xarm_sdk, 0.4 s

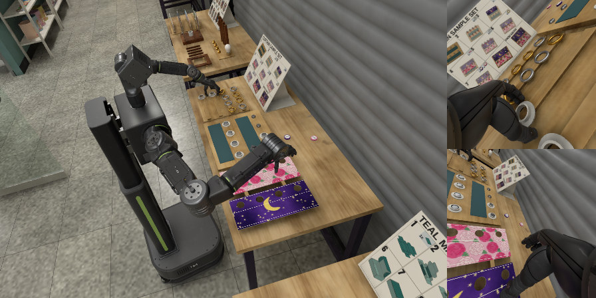R 469 -421 198, 0 0 -100, 82 57 0, 81, tips 13 -10 103, 18 89 104, 3 89 105, -11 90 102, -24 88 86. L 500 439 4, 2 -1 -100, -92 39 -2, 54, tips 13 -6 104, 20 -72 106, 5 -73 106, -8 -34 56, -18 -32 50. Base. Camera 46 -1091 1065, 21 69 -70, 91 -40 -13
right.set_servo_cartesian([469.4, -420.6, 197.6, 180.0, -0.1, 124.4])
right.set_gripper_position(850)
right.move_thumb(12.6, -10.3, 103.3)
right.move_index(17.7, 89.0, 104.3)
right.move_middle(3.3, 89.5, 105.3)
right.move_ring(-10.5, 89.9, 102.2)
right.move_little(-23.7, 87.8, 85.8)
left.set_servo_cartesian([500.4, 439.4, 4.0, -178.6, -0.1, -113.2])
left.set_gripper_position(572)
left.move_thumb(12.7, -5.8, 104.4)
left.move_index(19.9, -72.5, 105.5)
left.move_middle(5.2, -72.8, 105.5)
left.move_ring(-8.1, -33.9, 55.7)
left.move_little(-17.9, -32.4, 50.3)
base.move(0.0, 0.0, 0.0)

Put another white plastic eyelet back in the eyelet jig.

right.set_servo_cartesian([469.3, -420.7, 197.5, 180.0, -0.1, 124.4])
left.set_servo_cartesian([500.5, 439.2, 4.4, -178.6, -0.1, -113.2])
left.set_gripper_position(457)
left.move_thumb(12.7, -10.8, 104.4)
left.move_index(19.9, -68.5, 105.5)
left.move_middle(5.2, -67.8, 105.5)
left.move_ring(-8.8, -34.0, 55.3)
left.move_little(-17.7, -32.3, 50.3)
